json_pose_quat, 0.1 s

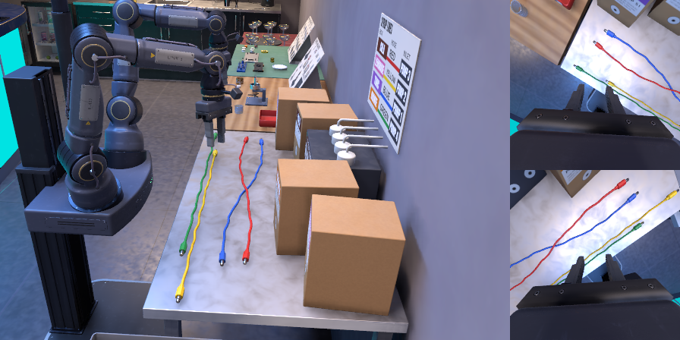R 433 -130 247, 7 -14 -99, -52 -85 8, 40. L 398 367 282, 8 13 -99, 46 -89 -8, 40. Base. Camera 580 -1331 779, -2 89 -46, 100 4 4
{"right": {"position": [0.433, -0.130, 0.247], "rotation": [0.058, 0.961, -0.265, 0.052], "gripper": 0.040}, "left": {"position": [0.398, 0.367, 0.282], "rotation": [0.054, -0.969, -0.233, -0.056], "gripper": 0.040}, "base": [0.000, 0.000, 0.000]}

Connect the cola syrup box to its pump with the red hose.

{"right": {"position": [0.450, -0.161, 0.222], "rotation": [0.077, 0.935, -0.339, 0.068]}, "left": {"position": [0.411, 0.376, 0.253], "rotation": [0.068, -0.950, -0.296, -0.075]}}
